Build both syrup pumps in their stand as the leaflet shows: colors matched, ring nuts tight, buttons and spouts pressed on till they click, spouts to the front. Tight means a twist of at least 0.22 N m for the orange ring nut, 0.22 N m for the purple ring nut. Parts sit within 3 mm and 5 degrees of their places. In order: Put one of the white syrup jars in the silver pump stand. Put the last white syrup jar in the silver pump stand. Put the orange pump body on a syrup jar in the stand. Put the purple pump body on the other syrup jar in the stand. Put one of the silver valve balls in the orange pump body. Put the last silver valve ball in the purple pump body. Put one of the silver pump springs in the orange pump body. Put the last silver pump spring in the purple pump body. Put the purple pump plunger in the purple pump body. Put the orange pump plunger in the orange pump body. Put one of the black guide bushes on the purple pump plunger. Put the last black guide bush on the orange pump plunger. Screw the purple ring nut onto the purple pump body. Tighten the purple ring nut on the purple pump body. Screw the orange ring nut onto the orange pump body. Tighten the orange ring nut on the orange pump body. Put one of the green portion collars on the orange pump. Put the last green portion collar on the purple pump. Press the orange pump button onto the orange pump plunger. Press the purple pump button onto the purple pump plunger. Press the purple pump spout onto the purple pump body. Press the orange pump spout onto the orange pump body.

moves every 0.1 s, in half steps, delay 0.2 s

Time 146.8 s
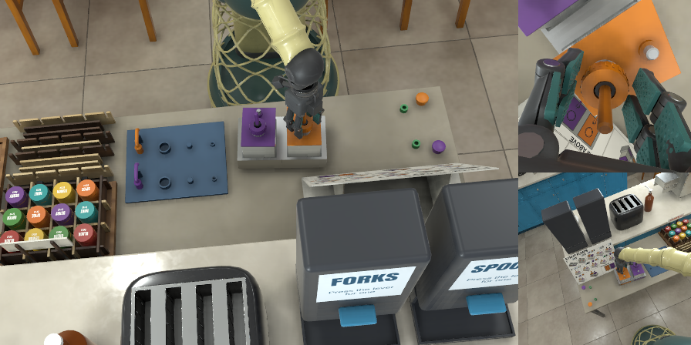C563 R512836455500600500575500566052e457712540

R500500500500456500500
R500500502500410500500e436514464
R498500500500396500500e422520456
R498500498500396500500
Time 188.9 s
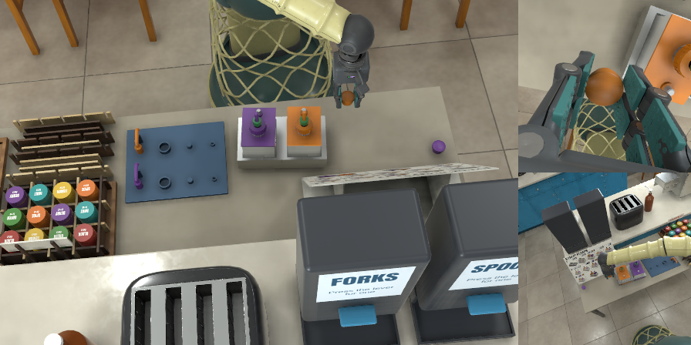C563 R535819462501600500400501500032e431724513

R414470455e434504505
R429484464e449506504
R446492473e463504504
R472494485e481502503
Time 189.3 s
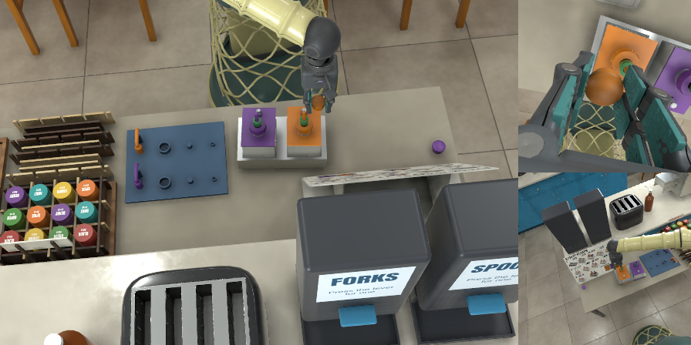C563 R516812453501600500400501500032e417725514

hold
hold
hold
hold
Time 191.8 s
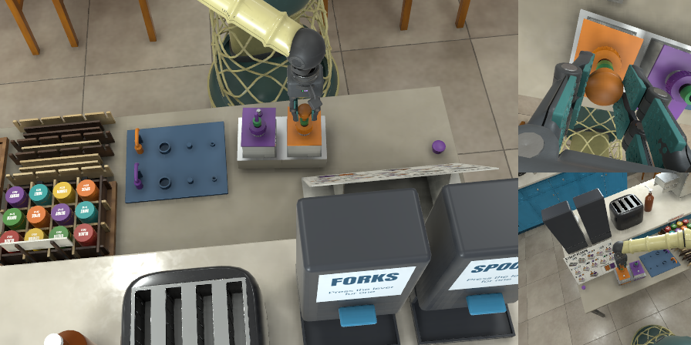C563 R512821455500600500400500500032e414726514

R500500500
hold
R500502500
R500504500500500500518
hold
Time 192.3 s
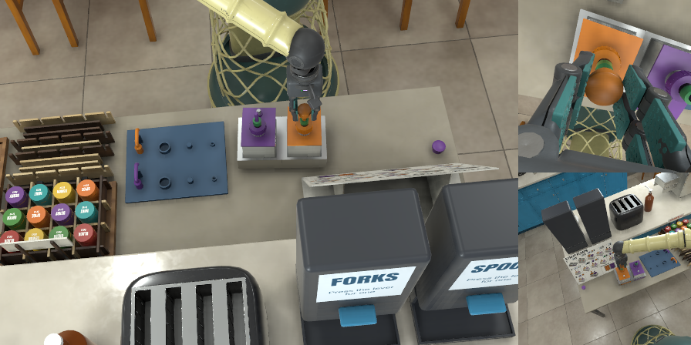C563 R512821455500600500400500500032e413726514

hold
hold
hold
R502500500
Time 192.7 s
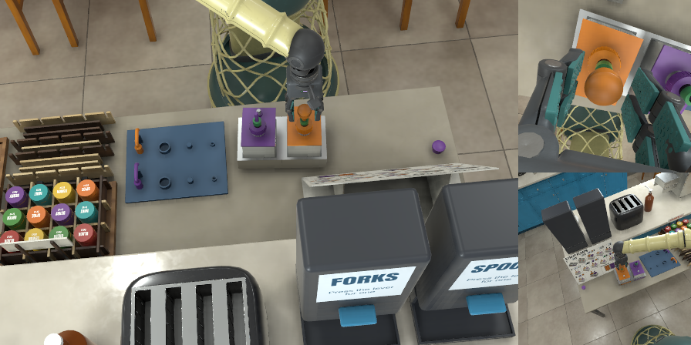C563 R512821455500600500400500500050e413726514

hold
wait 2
R518468501
R542442501e529488507
R575458502e556494495
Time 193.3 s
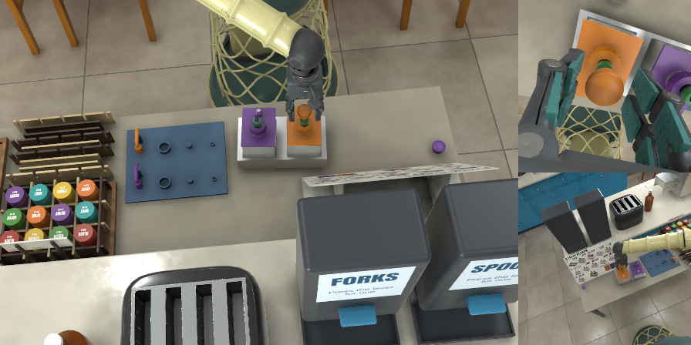C563 R513819455501600500400501500050e415725514

R597494500500500500503e582504483
R608522498e595512477
R603540501500500500497e593520475
R597550502e589526474
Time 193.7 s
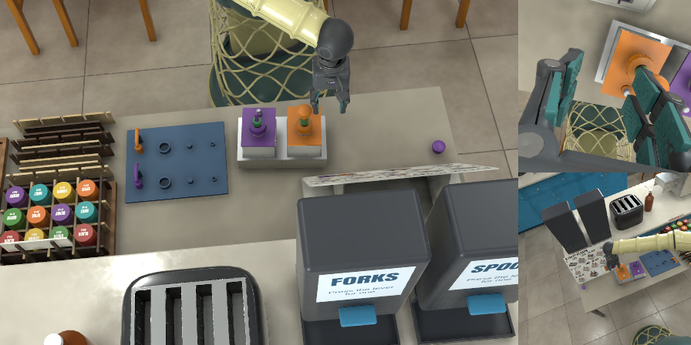C563 R533815454500600500400500500053e431726511

R595556499e589532476
R597560500e591536476
R597560500e591540478
R595558499e590542482
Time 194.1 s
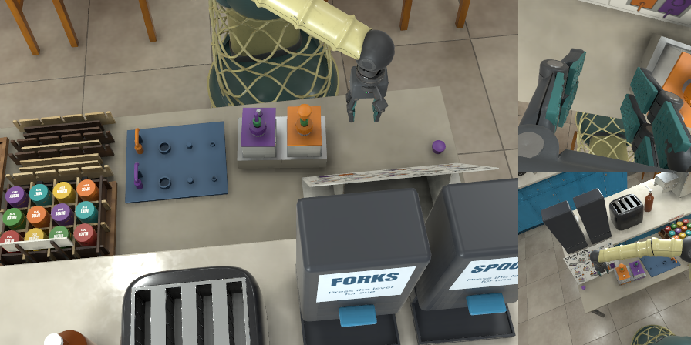C563 R554827454500600500400500500048e452732506

R595560499e587548486
R595560499e589552488
R593560499e589554490
R593558501e588558494
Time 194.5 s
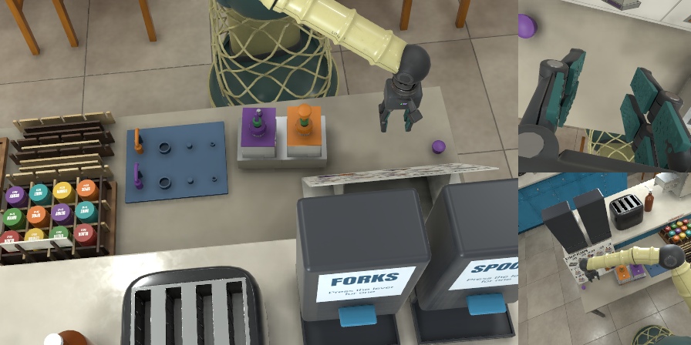C563 R575840454500600500400500500048e472743502

R593558501e587562498
R587554500e581562501
R575548498e568556503
R553534499e548542504
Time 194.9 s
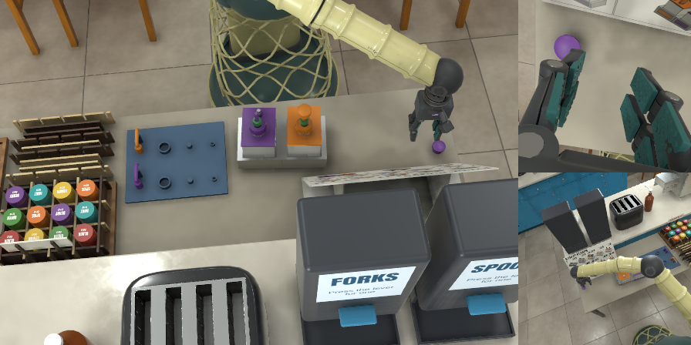C563 R595852454500600500400500500048e491757502

R533520499
R514508500
hold
hold
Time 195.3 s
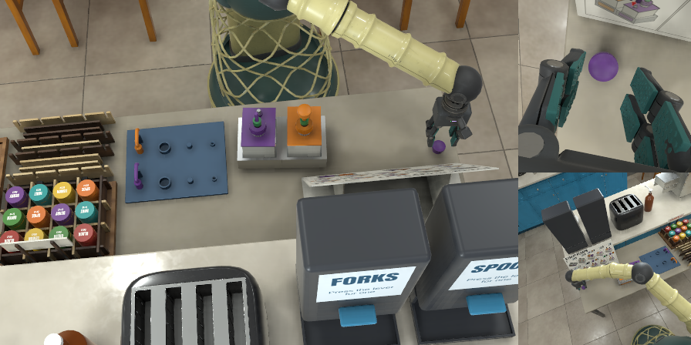C563 R604857454500600500400500500048e499764503

hold
R500526498
R501548494
R499554494
R498542498
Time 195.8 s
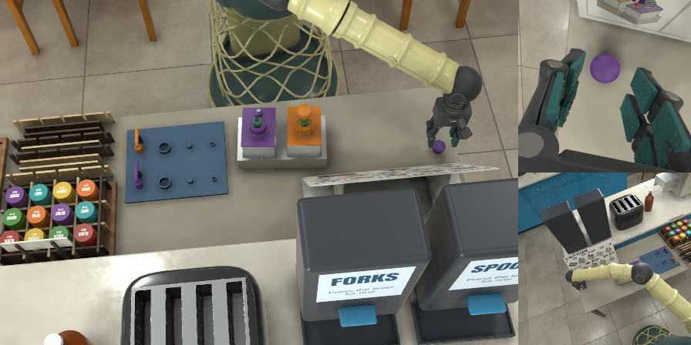C563 R604861454500600500400500500048e500766502

R498522502
hold
R500500500
R500500500500500500477
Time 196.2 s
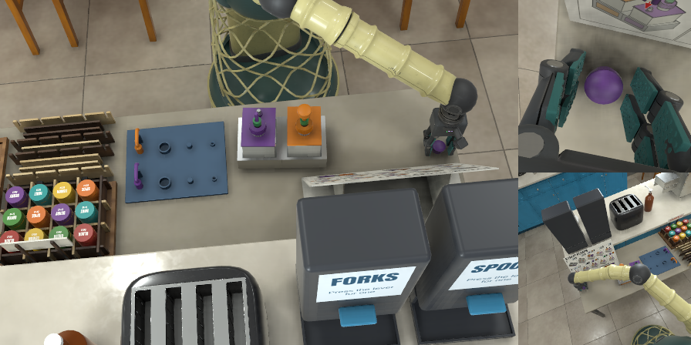C563 R603869453500600500400500500048e501768501

hold
hold
hold
hold
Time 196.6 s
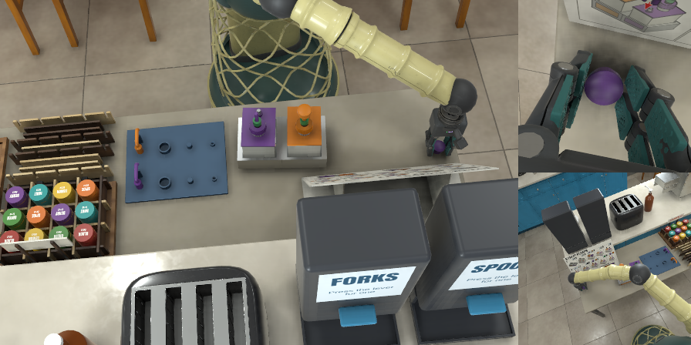C563 R603869453500600500400500500032e501769501

R502498502
R502498502500500500490
hold
hold
hold
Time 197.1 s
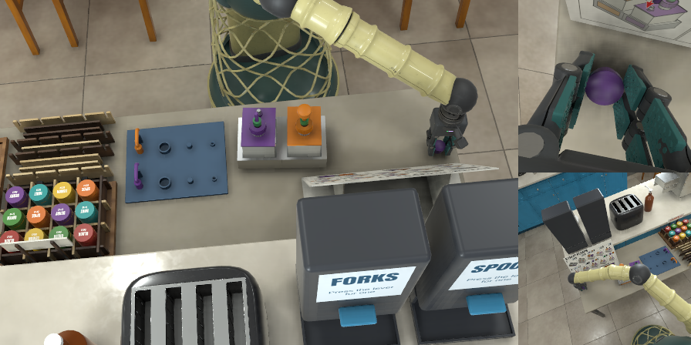C563 R604869454500600500400500500032e501768501

R500500500
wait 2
R480474499e475480494
R458448499e452454494
R435434499e436438496
R423436501e425436498
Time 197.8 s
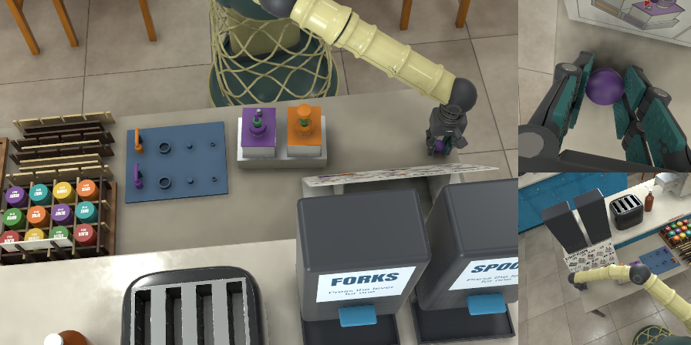C563 R601865453500600499400500500032e496763500

R417438499e421438499
R415438498e421442501
R415438498e420444505
R415438498e420448507
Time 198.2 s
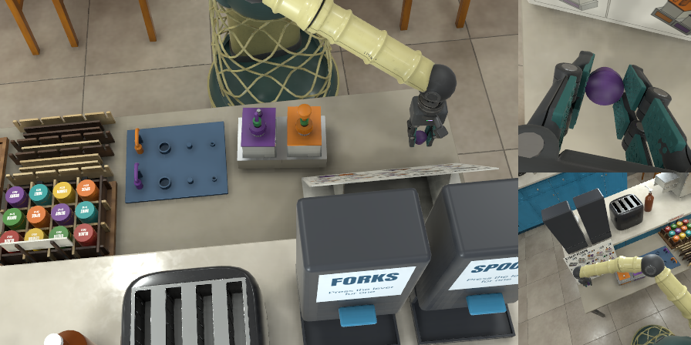C563 R584851453501600499400501500032e478749501

R413438498e417452509
R413438498e419454513
R413438498e418458515
R415438498e420462517
